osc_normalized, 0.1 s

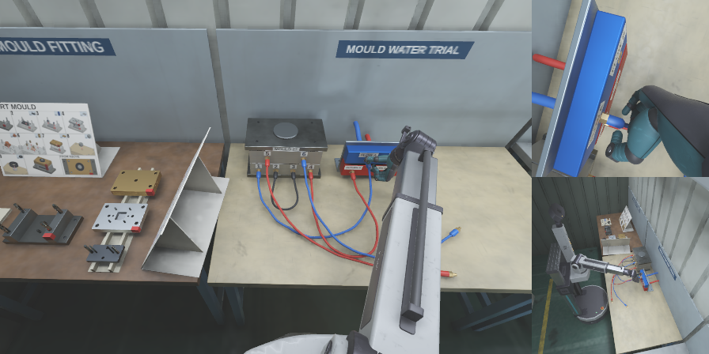R 725 -198 111, 43 72 -54, -6 -57 -82, 15, tips 17 24 104, 17 72 105, 6 36 85, -8 31 75, -18 31 67. Base. Camera 33 172 823, 66 1 -75, 2 -100 0

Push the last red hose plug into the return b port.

[-0.115, -0.085, 0.029, -0.053, 0.019, -0.113, 0.68, 0.000, 0.000, 0.000, 0.000, 0.000, 0.000, 0.000, 0.000, 0.000, 0.000, 0.000, 0.007, 0.000, 0.000, 0.000, 0.000, 0.000, 0.000]
